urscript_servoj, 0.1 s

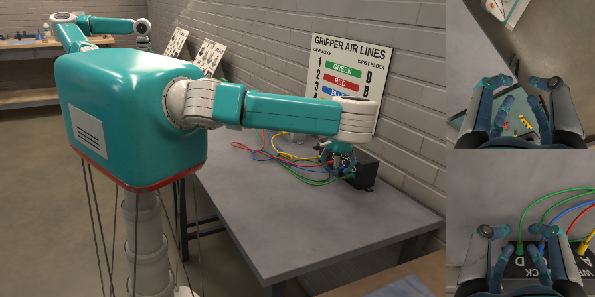R joints 61 71 -69 92 83 -75 13, 490 -405 79, 7 -3 -100, 92 38 5, 37, tips 0 -25 123, 25 0 123, 0 25 123, -26 0 123. L joints 71 104 -62 124 108 -88 29, 332 419 249, -1 0 -100, -99 15 1, 36, tips 0 25 123, 25 0 123, 0 -25 123, -25 0 123. Torso joints 528. Base. Camera -443 -808 614, 64 63 -44, 70 -71 0
servoj([1.0664, 1.2376, -1.2077, 1.6092, 1.4571, -1.3099, 0.2197]) # right
rq_move(180) # right
set_thumb([0.000, -0.025, 0.123]) # right
set_index([0.025, 0.000, 0.123]) # right
set_middle([0.000, 0.025, 0.123]) # right
set_ring([-0.026, 0.000, 0.123]) # right
servoj([1.2351, 1.8100, -1.0787, 2.1603, 1.8828, -1.5297, 0.5126]) # left
rq_move(182) # left
set_thumb([0.000, 0.025, 0.123]) # left
set_index([0.025, 0.000, 0.123]) # left
set_middle([0.000, -0.025, 0.123]) # left
set_ring([-0.025, 0.000, 0.123]) # left
set_torso([0.528])
set_base([0.000, 0.000, 0.0000])

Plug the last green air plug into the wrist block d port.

servoj([1.1019, 1.3595, -1.1596, 1.8408, 1.5301, -1.4025, 0.3377]) # right
rq_move(182) # right
set_ring([-0.024, 0.000, 0.123]) # right
servoj([1.2294, 1.8088, -1.0826, 2.1627, 1.8768, -1.5218, 0.5135]) # left
set_thumb([0.000, 0.025, 0.124]) # left
set_index([0.026, 0.000, 0.123]) # left
set_torso([0.531])
set_base([0.000, 0.000, -0.0006])
